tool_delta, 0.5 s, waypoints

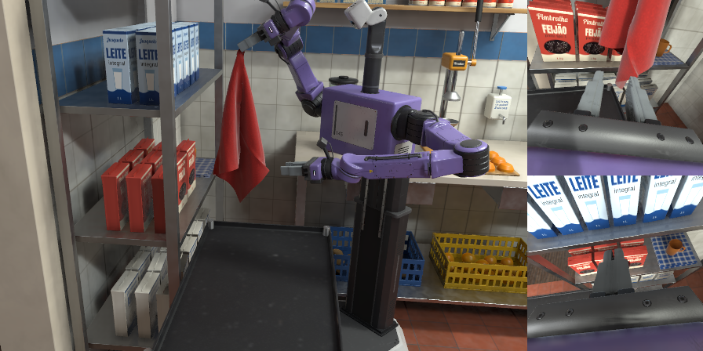R -61 153 1569, -83 54 12, 10 -6 99, 2. L 90 520 1462, -90 17 40, 41 0 91, 33. Camera 1651, 1 35 94, 100 -3 0

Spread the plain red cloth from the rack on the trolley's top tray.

R502501502518511463502 L500500500
